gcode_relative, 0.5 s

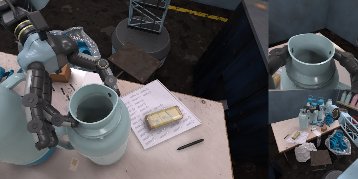R 1120 -44 960, 55 80 -24, 82 -57 -1, 75, tips 0 -54 176, 30 94 176, 0 44 175, -30 94 177. Camera 1231 33 1237, -52 0 -85, -19 97 12

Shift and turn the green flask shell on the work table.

G91 G1 X0.0 Y-0.6 Z-6.6 A-0.2 B-0.1 C1.9 S60.0
